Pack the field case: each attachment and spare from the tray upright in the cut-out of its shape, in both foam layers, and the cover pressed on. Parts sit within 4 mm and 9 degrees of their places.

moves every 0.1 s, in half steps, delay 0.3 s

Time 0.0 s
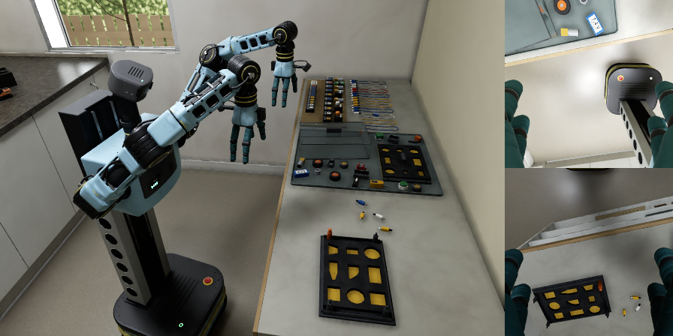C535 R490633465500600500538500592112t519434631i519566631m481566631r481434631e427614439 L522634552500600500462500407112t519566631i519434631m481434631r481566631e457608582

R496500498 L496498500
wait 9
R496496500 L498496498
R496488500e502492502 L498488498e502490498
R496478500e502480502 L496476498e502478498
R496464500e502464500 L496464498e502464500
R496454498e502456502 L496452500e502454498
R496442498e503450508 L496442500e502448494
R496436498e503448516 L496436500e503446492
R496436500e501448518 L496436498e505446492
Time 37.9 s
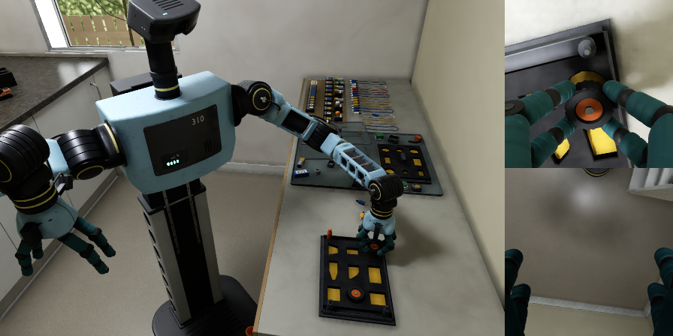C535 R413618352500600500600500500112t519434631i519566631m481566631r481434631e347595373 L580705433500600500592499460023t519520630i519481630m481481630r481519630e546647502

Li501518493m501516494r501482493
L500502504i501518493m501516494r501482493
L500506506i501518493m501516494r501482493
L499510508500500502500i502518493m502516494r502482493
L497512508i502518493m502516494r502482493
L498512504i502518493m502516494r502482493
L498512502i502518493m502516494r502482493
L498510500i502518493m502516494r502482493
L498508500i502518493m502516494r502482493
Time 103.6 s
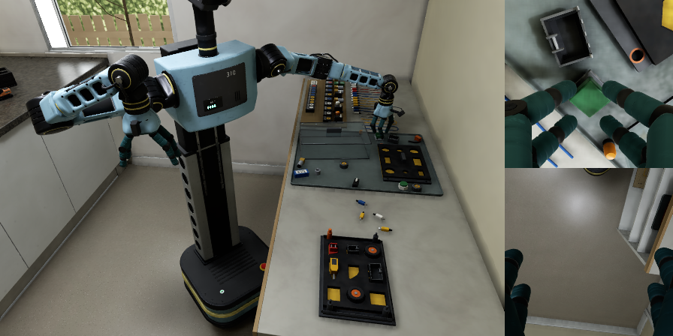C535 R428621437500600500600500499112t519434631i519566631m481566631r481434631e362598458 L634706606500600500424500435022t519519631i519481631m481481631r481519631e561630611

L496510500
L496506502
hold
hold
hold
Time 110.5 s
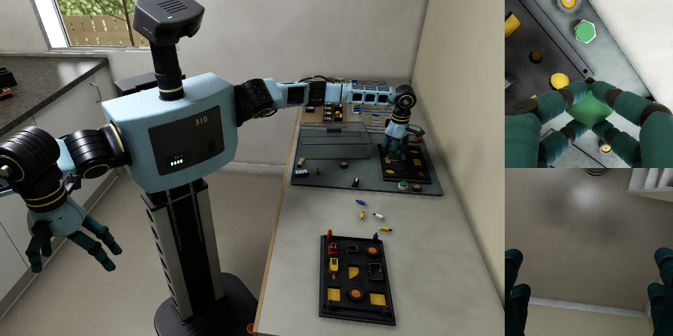C535 R414621356500600500600500499112t519434631i519566631m481566631r481434631e348598377 L619684525500600500425500434000t519509629i519492629m481493629r481509629e543625536

Le499530488
hold
hold
hold
Li501513493m501512494r501486493
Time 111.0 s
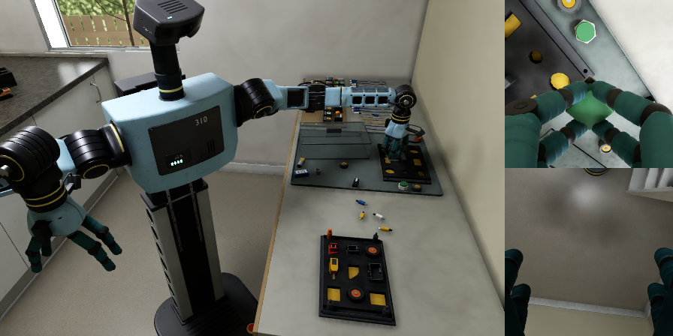C535 R414621356500600500600500499112t519434631i519566631m481566631r481434631e348598377 L619684525500600500425500434000t519509629i519492629m481493629r481509629e543629534

Li501513493m501512494r501486493
Li501513493m501512494r501486493
L496498498i501513493m501512494r501486493
L493498489i501513493m501512494r501486493
L488500475t499492496i501513493m501512494r501486493
L481502457500502500500i501513493m501512494r501486493
L474504440i501513494m501512495r501486493
L469502422i501513494m501512495r501486493
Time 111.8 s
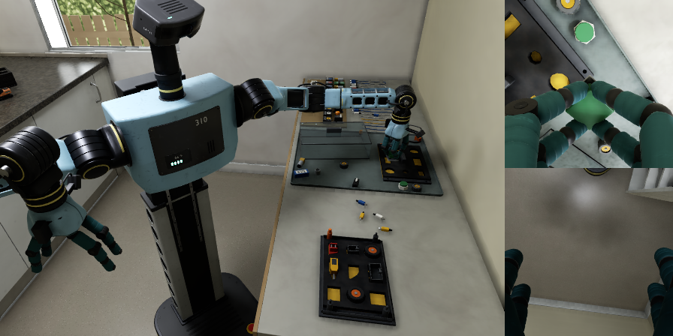C535 R414621356500600500600500499112t519434631i519566631m481566631r481434631e348598377 L619684525500600500425500434000t519509629i519492629m481493629r481509629e543630534

L464502405498502500500i501513494m501512495r501486493
L461502395i501513494m501513494r501486493
L459502389498504500500i501513494m501513494r501486493
L457502387i501513494m501513494r501486493e511506483
L457502387498504502500i501513494m501512494r501486493
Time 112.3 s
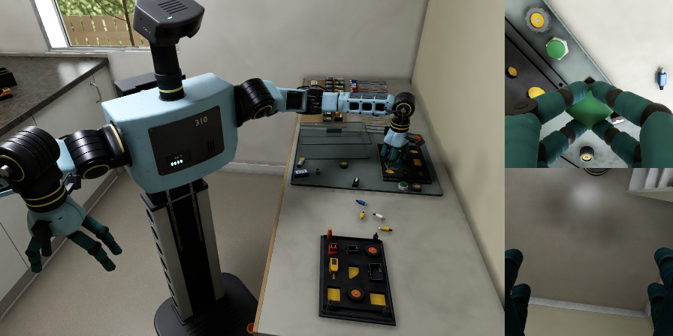C535 R414621356500600500600500499112t519434631i519566631m481566631r481434631e348598377 L614685511501600501424501435000t519509629i519492629m481493630r481509629e541633534

L457502387i501513494m501512494r501486493
L457500385498504500500i501513494m501512494r501486493
L458502381i501513494m501513494r501486493
L458502381498504500500i501513494m501513494r501486493e539480458
L460502383i501513494m501512494r501486493
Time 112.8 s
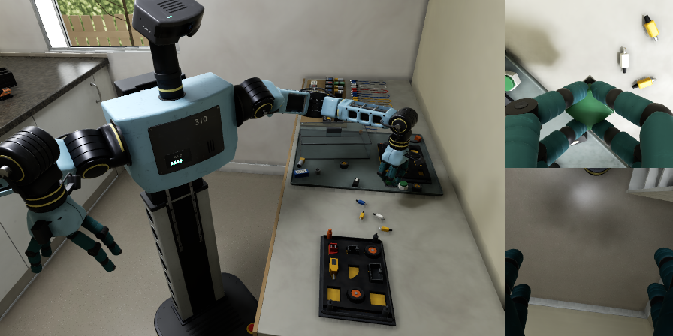C535 R414621356500600500600500499112t519434631i519566631m481566631r481434631e348598377 L605686486500600501422501437000t519509629i519492629m481493630r481509629e544633531

L461500385i501513494m502512494r501486493e530514440
L461502385496502500500i502513494m502512494r501486493
L460502383496504500500i502513494m502513494r501486493
L458502381i502513494m502513494r502486493
L458500381498504500500i502513494m502513494r502486493
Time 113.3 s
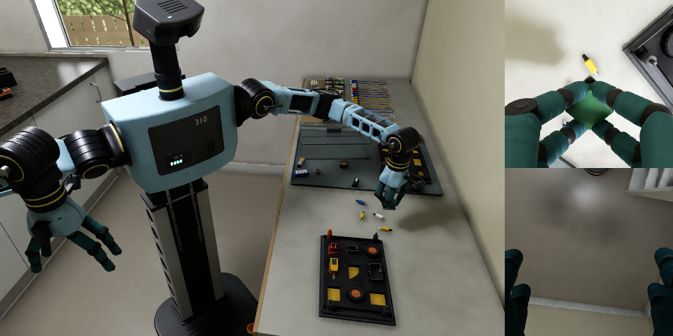C535 R414621356500600500600500499112t519434631i519566631m481566631r481434631e348598377 L597687460500600502421501439000t519509629i519492629m481493630r481509629e552630522

L458500383498504500500i502513494m502512494r502486493
L458500383498504500500i502513494m502512494r502486493
L457504385498504500500i502513494m502512494r502486493e491532397
L457504387i502513493m502513494r502486493
L457506389498504500500i502513493m502513494r502486493
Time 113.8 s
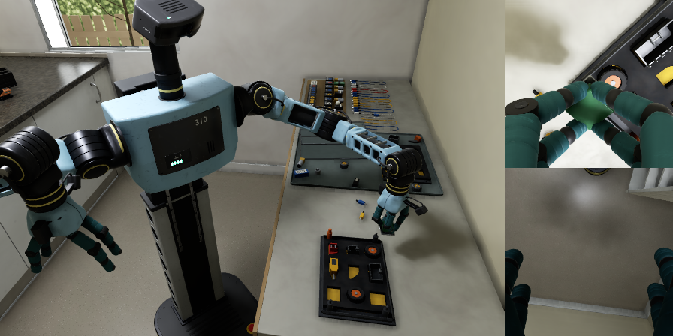C535 R414621356500600500600500499112t519434631i519566631m481566631r481434631e348598377 L588688434500600501419501441000t519509629i519492629m481493630r481509629e554641502

L457506389i502513493m502513494r502486493
L461508395i502513494m502513494r502486493
L464514403498502498500i502513494m502513494r502486493
L473530428498502498500i502513494m502513494r502486493
L481548455i502513494m502513494r502486493
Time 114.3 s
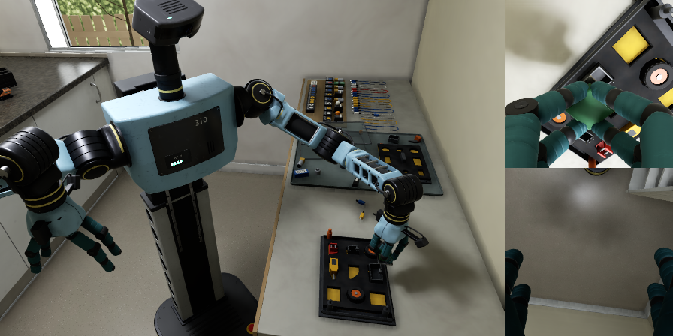C535 R414621356500600500600500499112t519434631i519566631m481566631r481434631e348598377 L579689409499600501418500443000t519508629i519492629m481493630r481509629e551645479

L489554481i502513494m502513494r502486493
L496550496i502513494m502513494r502486493
L500540502i502513493m502513493r502486493
L502530504i502513493m502513493r502486493e488510495
Li502513493m502513493r502486493
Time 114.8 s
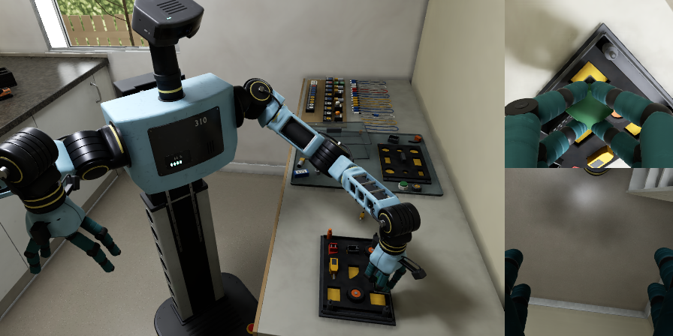C535 R413621356500600500600500499112t519434631i519566631m481566631r481434631e348598377 L573696393500600501417501444000t519508629i519492629m481493630r481509629e547645465

Li502513494m502513494r502486493
L500500502i502513494m502513494r502486493
Li502513494m502513494r502486493
Lt499493497i502513493m502513493r502486493
Li502513493m502513493r502486493
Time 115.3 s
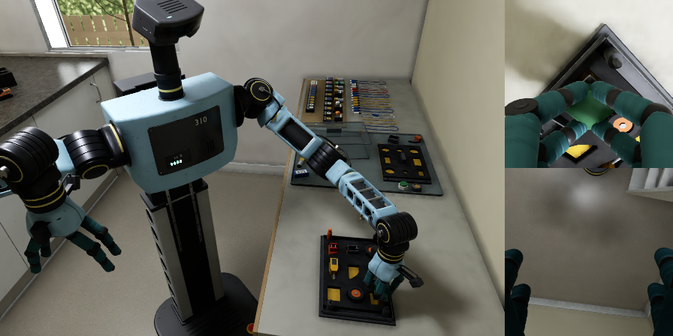C535 R413621356500600500600500499112t519434631i519566631m481566631r481434631e348598377 L574703393500600500417500444000t519508629i519492629m481493630r481509629e545647465

L500502502i502513493m502513493r502486493
L500508504i502513494m502513494r502486493
L500512504500498500500i502513494m502513494r502486493
L500516506i502513494m502513494r502486493
L498514506500498502500i502513493m502513493r502486493
L498512506500498502500i502513493m502513493r502486493
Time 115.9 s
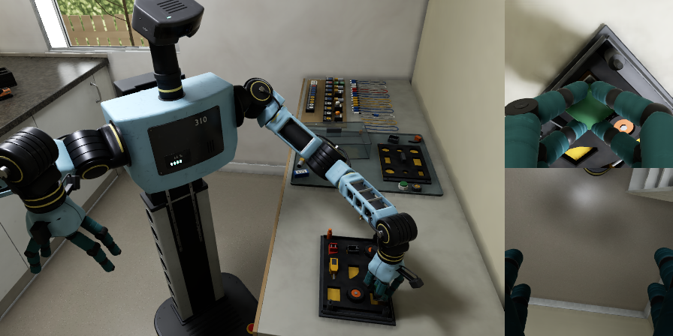C535 R413621356500600500600500499112t519434631i519566631m481566631r481434631e348598377 L574703393500600500417500444000t519508629i519492629m481493630r481509629e545647465

L498508506i502513493m502513493r502486493
L500506504500498500500i502513493m502513493r502486493
L500502504i502513494m502513494r502486493
Li502513494m502513494r502486493
Li502513494m502513494r502486493
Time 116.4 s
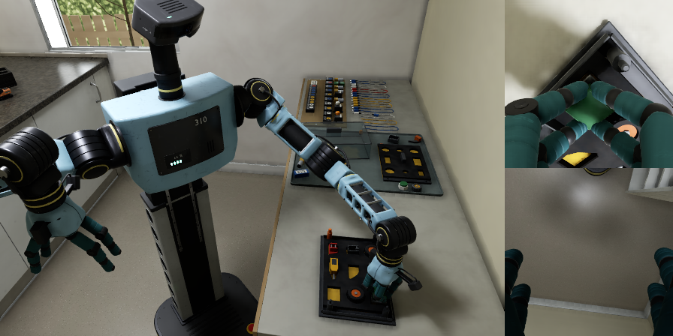C535 R413621356500600500600500499112t519434631i519566631m481566631r481434631e348598377 L573707394499600500418500443000t519508629i519492629m481493630r481509629e544648465

Li502513493m502513493r502486493
Li502513493m502513493r502486493
Li502513493m502513493r502486493
L500502502i502513493m502513493r502486493
L500506502i502513493m502513493r502486493
L500510502i502513493m502513493r502486493
L500510502i502513493m502513493r502486493
L500510502i502513493m502513493r502486493
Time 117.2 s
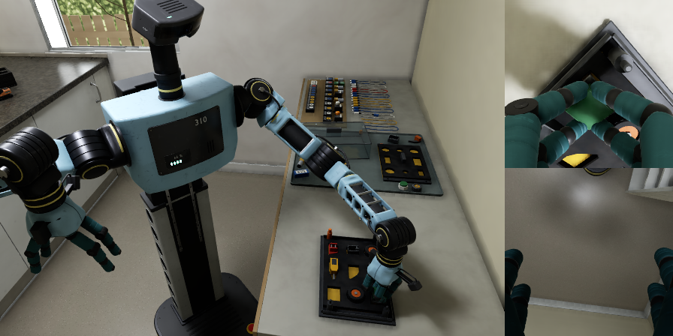C535 R413621356500600500600500499112t519434631i519566631m481566631r481434631e348598377 L574707394499600500418500442000t519509629i519492629m481493630r481509629e544648465

L500508502i502513493m502513493r502486493
Li502513493m502513493r502486493
Li502513494m502513494r502486493
Li502513494m502513494r502486493
Li502513493m502513493r502486493
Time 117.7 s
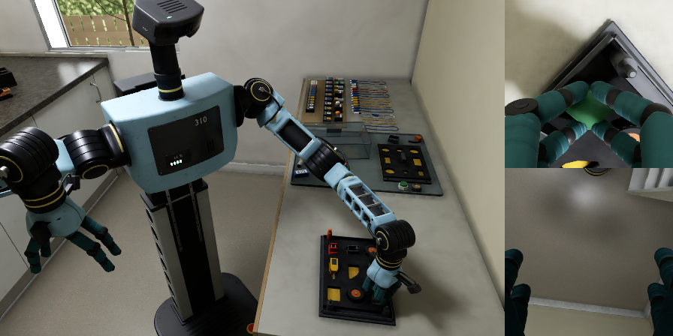C535 R413621356500600500600500499112t519434631i519566631m481566631r481434631e348598377 L574709394499600501418500442000t519509629i519492629m481493629r481509629e544648465

Li502513493m502513493r502486493
Lt499495498i502510495m502510495r502489495
Lt500498500i501503499m501503499r501496499
Lt500501500i500499500m500499500r500501500
Lt500503500i500497500m500497500r500503500
Lt500504500i500496500m500496500r500504500
hold
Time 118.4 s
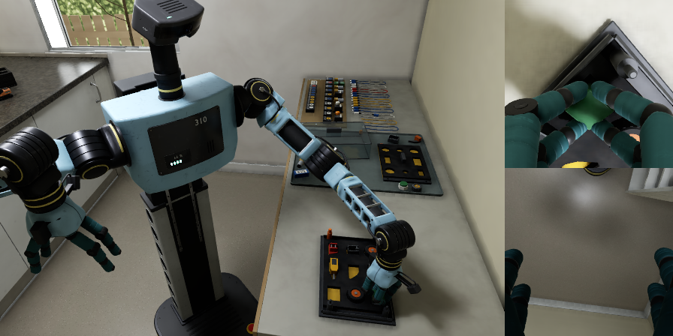C535 R413621356500600500600500499112t519434631i519566631m481566631r481434631e348598377 L574710394499600500418500442001t519509630i519492630m481492630r481509629e544649465

Lt500502500m500498500
hold
Li500498500m500497500
Lt500502501i500497501m500496501r500502501
Lt500503501i500496501m500496501r500503501
Lm500497501
Li500497501
Li500497501m500498501
Lm500497500
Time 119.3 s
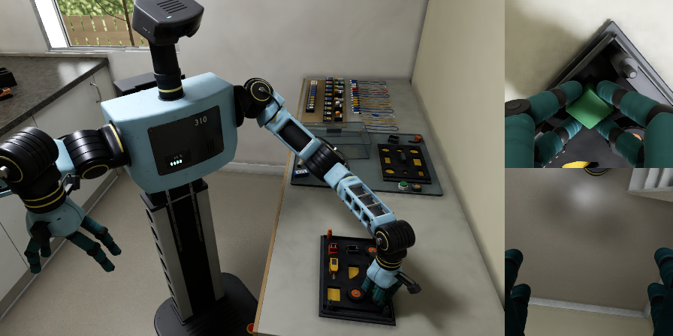C535 R413621356500600500600500499112t519434631i519566631m481566631r481434631e348598377 L574709394500600500418500442014t519515630i519485630m481485631r481515630e544648465

hold
L500494504i500497500
L500480504m500499500
L498460504i500498500m500501500
L498440502t500501500i500501500m500501500
L498428502i500501500r500501500
L502424502
L502432502
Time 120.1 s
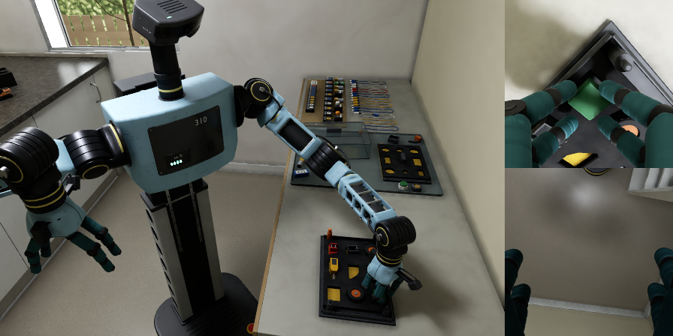C535 R414621356500600500600500499112t519434631i519566631m481566631r481434631e348598377 L574705394500600500418500442019t519516631i519481631m481482631r481516630e545648465

L500444500e507490492
L500462502
hold
hold
hold
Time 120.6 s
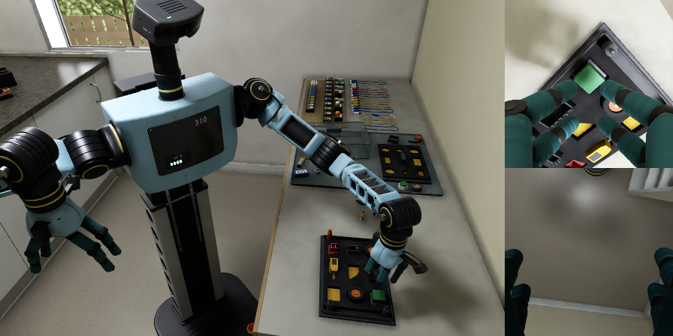C535 R413621356500600500600500499112t519434631i519566631m481566631r481434631e348598377 L574692394500600500418500442019t519517631i519482631m481483631r481517630e548645466

hold
B499501500
B494506500
B488512500
B481519500
B475526500
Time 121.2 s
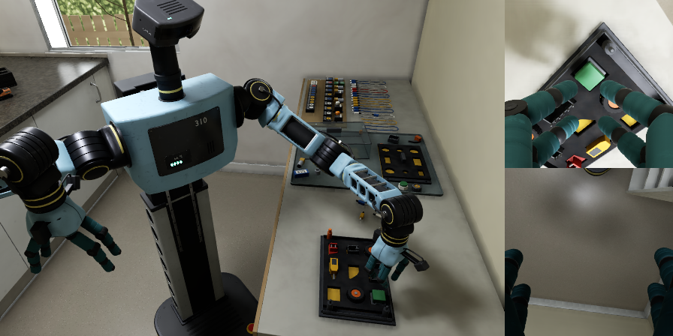C535 R413621356500600500600500499112t519434631i519566631m481566631r481434631e348598377 L574689395500600501418500442019t519517631i519482631m481483631r481517630e548644466

B469532500
B465537499
B460541499
B456545500
B453548500
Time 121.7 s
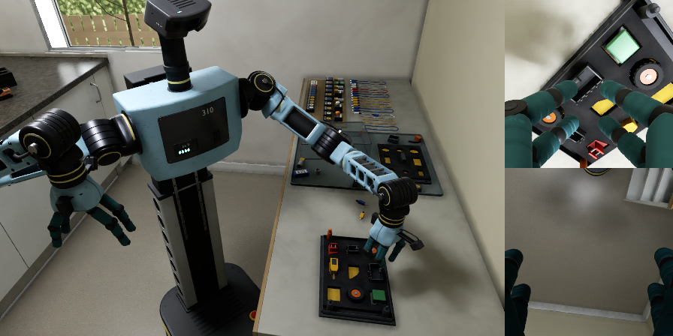C535 R416621371500600500600500499112t519434631i519566631m481566631r481434631e351598392 L576689409500600501418500442019t519517631i519482631m481483631r481517630e551645481

B452550500
B450551499
B449552500
B449552500
B451550500
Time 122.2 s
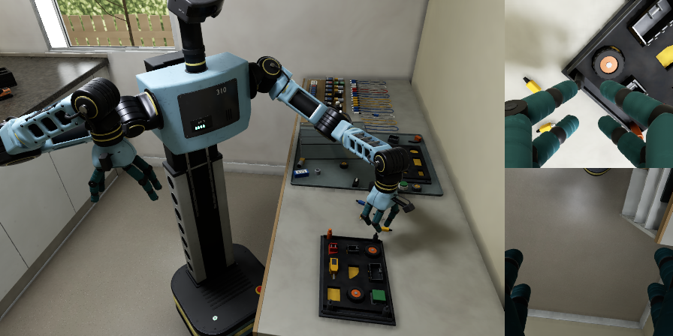C535 R423621407500600500600500499112t519434631i519566631m481566631r481434631e357598425 L584689445500600500418500442019t519517631i519482631m481483631r481517630e558645513

B454548499
B457545499
B460541499
B464536500
B469531500
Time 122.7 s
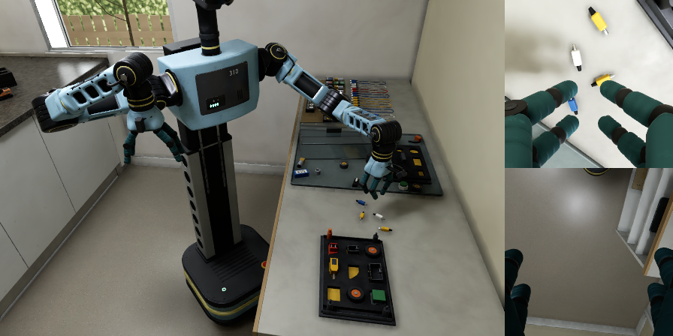C535 R430621440500600500600500499112t519434631i519566631m481566631r481434631e364598461 L590689478499600500418500442019t519517631i519482631m481483631r481517630e565644549

B475525500
B482519500
B488513500
B494506500
hold
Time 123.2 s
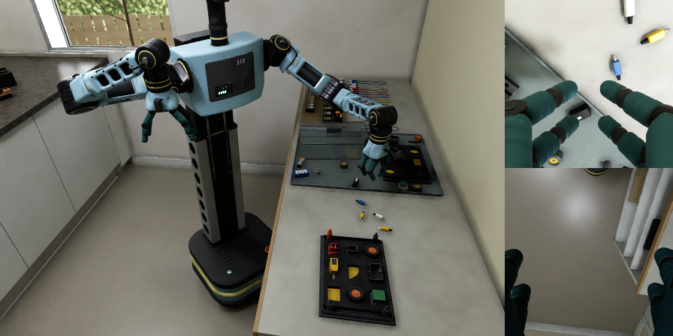C535 R435621467500600500600500499112t519434631i519566631m481566631r481434631e369598486 L596689505499600500418500443019t519517631i519482631m481483631r481517630e570644574

hold
hold
hold
hold
hold
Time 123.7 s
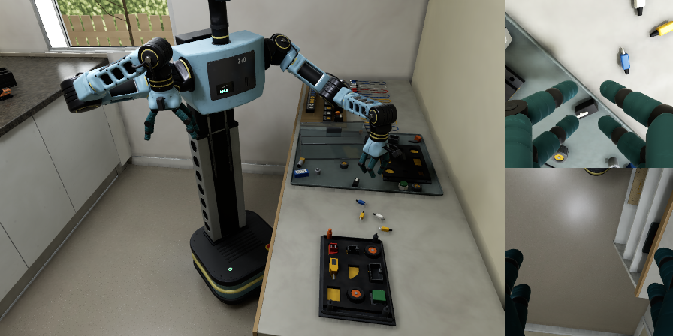C535 R436621469500600500600500499112t519434631i519566631m481566631r481434631e370598491 L596690507499600501418500443019t519517631i519482631m481483631r481517630e571644578

hold
hold
L505500512500498500500t499510500i500491500m500490500r500510500
L514500527
L523500546500494500500
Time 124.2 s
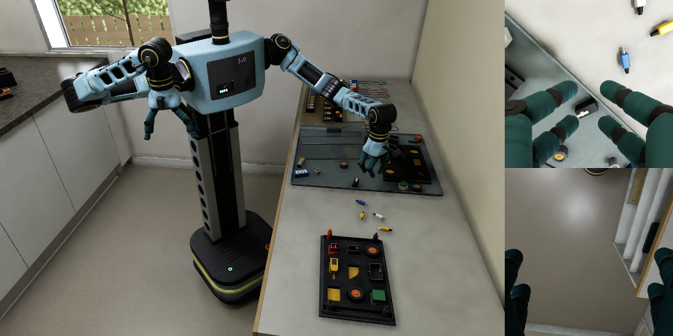C535 R436621469500600500600500499112t519434631i519566631m481566631r481434631e370598491 L596689507499600500418500443019t519517631i519482631m481483631r481517630e571645579

L530500558500494500500m500496500r500504500
L539504575500490500500i500498500
L549504585500490500500
L554502596500488500500
L557500602500488500500e513496577
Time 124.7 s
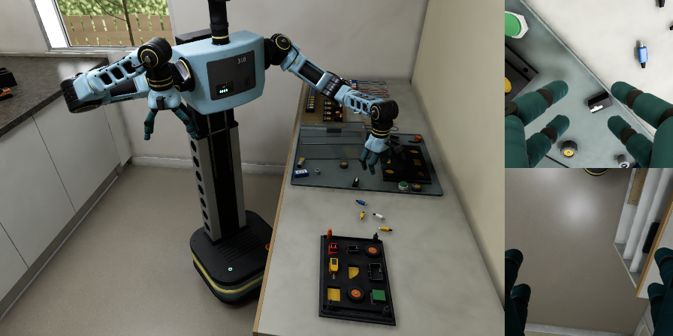C535 R436621469500600500600500499112t519434631i519566631m481566631r481434631e370598491 L600690515500600500420500440037t518527631i519474631m481473631r481526631e572645584

L557500606500486500500
L557500606500486500500
L557500606502488500500
L559498608502488500500
L559498608500486500500
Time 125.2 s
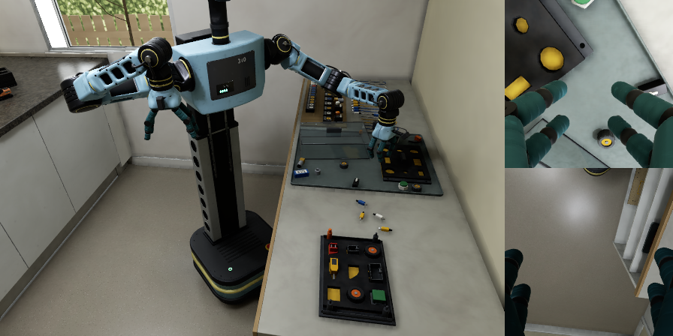C535 R436621469500600500600500499112t519434631i519566631m481566631r481434631e370598491 L611690533500600500425500434038t518527631i519473631m481473631r481526631e576645601

L557498606500486500500e500476562
L557500606500486500500
L557502606502488500500
L559504606502488498500
L557504606502488498500
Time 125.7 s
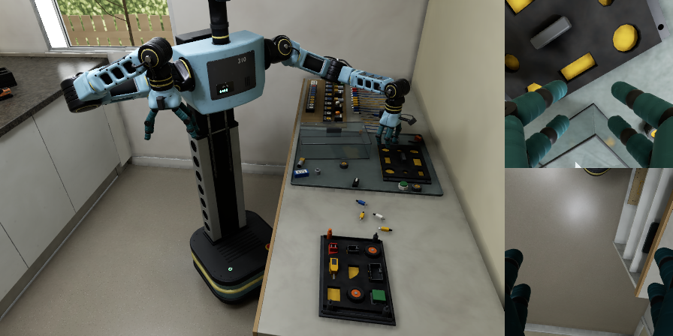C535 R436621470500600500600500499112t519434631i519566631m481566631r481434631e370598491 L625690559500600499433499426038t518527631i519473631m481473631r481526631e577639618

L557504608500486498500
L555504606500486500500e498482524
L552506600500488500500
L544512587502490500500
L532530564502492498500
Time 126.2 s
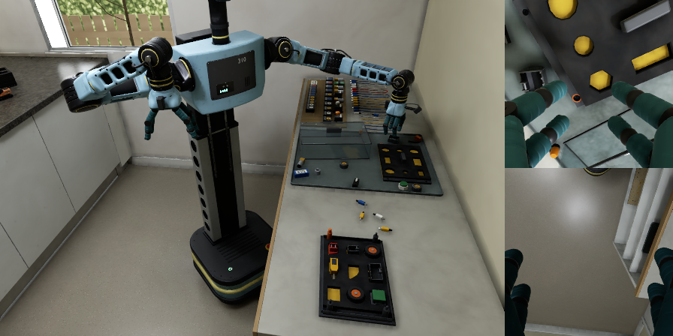C535 R436621470500600500600500499112t519434631i519566631m481566631r481434631e370598491 L638692582500600500441499419038t518527631i519473631m481473631r481526631e577632628

L519546541
L509554521
L504550506
L500538500
L498526500
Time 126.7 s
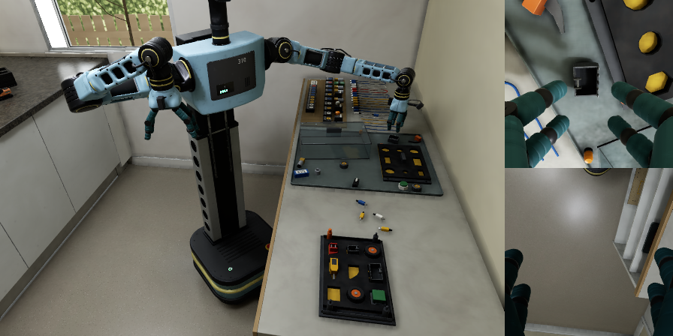C535 R436621470500600500600500499112t519434631i519566631m481566631r481434631e370598490 L647698598499600499446499416038t518527631i519473631m481473631r481526631e577632629

hold
hold
hold
hold
L498504498500498500500
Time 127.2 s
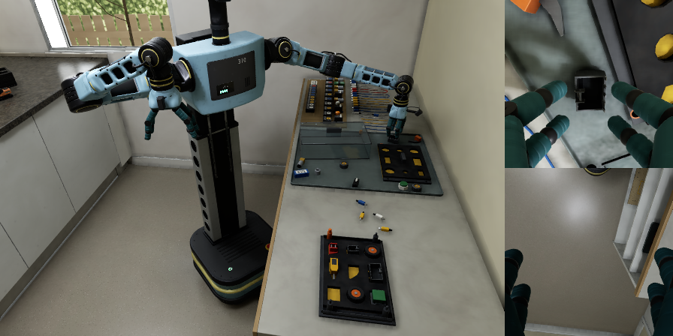C535 R436621470500600500600500499112t519434631i519566631m481566631r481434631e370598490 L647705598500600500446500416038t518527631i519473631m481473631r481526631e577635626

L498512498
L498518496500498498500
L498522496500498498500
L500520498
L500518500
L498514502
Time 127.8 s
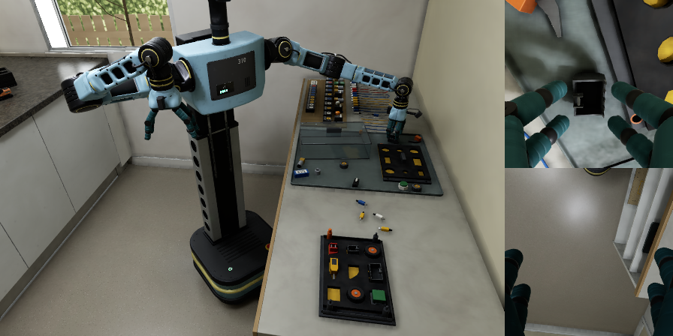C535 R436621470500600500600500499112t519434631i519566631m481566631r481434631e370598490 L647707598500600500447500415038t518527631i519473631m481473631r481526631e577636625

L498512502
hold
hold
hold
Lt500496500i500504500m500505500r500496500
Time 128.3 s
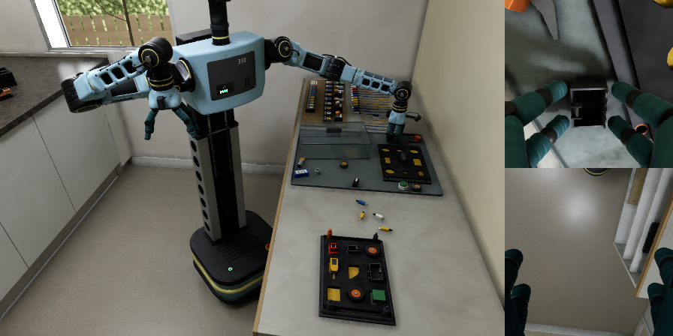C535 R436621470500600500600500499112t519434631i519566631m481566631r481434631e370598490 L647711598500600500448500415038t518527631i519473631m481473631r481526631e577638623

hold
Li500504500
Lt500496500i500504500m500505500r500496500
Li500504500m500499500r500501500
Lt500499500i500502500m500503500r500498500
Lt500495498i500510497m500511497r500490497
Lt500490497i500517494m500519494r500483495
Lt500488496i500520493m500520493r500481494
hold
Li500518494
hold
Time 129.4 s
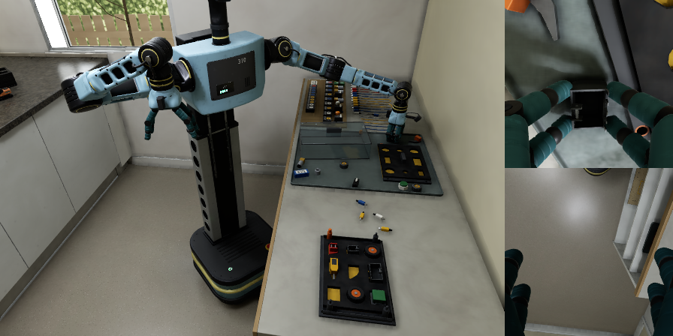C535 R436621470500600500600500499112t519434631i519566631m481566631r481434631e370598490 L647711598500600500448500415028t518522630i519479631m481479631r481522631e577638623

L498492502
L498480502
L500460502
L500440500
L500428500e503476518
L498424500
L498432502
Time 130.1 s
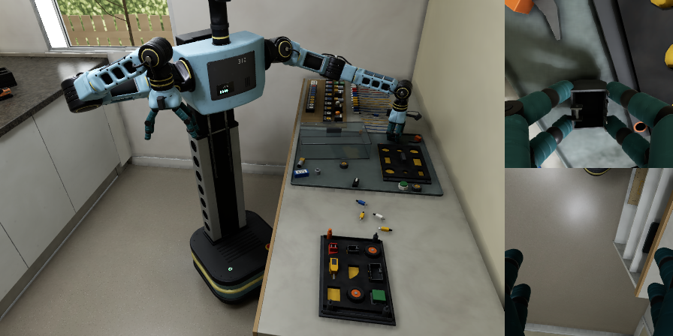C535 R436621470500600500600500499112t519434631i519566631m481566631r481434631e370598490 L647708598501600500448501415027t518522630i519479631m481479631r481522631e577637624

L496446502
L498462502
L498478502
hold
hold
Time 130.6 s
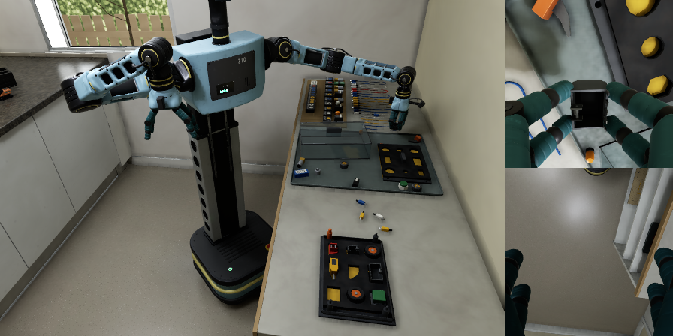C535 R436621470500600500600500499112t519434631i519566631m481566631r481434631e370598491 L648694598501600500448501415027t518522630i519479631m481479631r481522631e577631629

hold
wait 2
L496498502
L494498502
hold
L496498500
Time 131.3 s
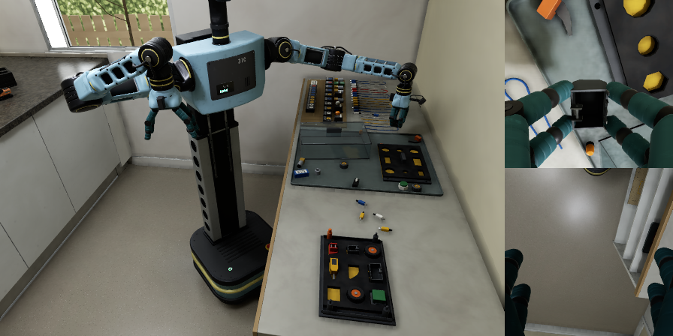C535 R436621470500600500600500499112t519434631i519566631m481566631r481434631e370598491 L648691598500600500448500415027t518522630i519479631m481479631r481522631e578630629

hold
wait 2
L498498502 B502498500
B507493500
B514486500
B521479500
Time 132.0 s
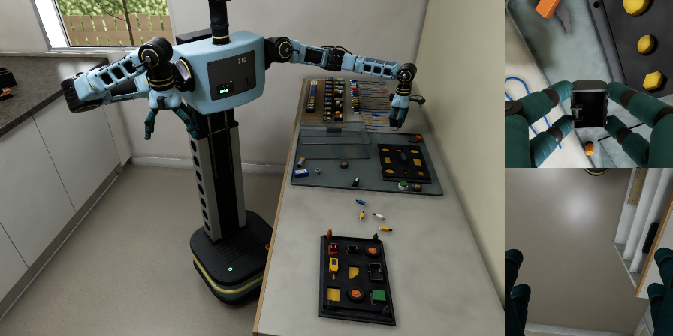C535 R436621470500600500600500499112t519434631i519566631m481566631r481434631e370598491 L647692598500600500448500415027t518522630i519479631m481479631r481522631e577630629

B528472500
B535465500
B540460501
B544456501
B547453500
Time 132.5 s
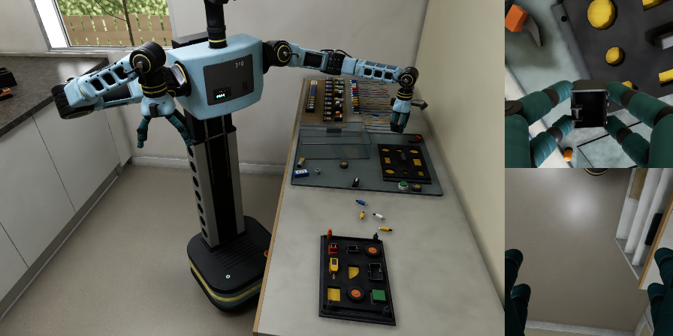C535 R433621456500600500600500499112t519434631i519566631m481566631r481434631e368598479 L645692584501600500448500415027t518522630i519479631m481479631r481522631e575630618

B549451500
B550451500
B549451501
B547453500
B545456500
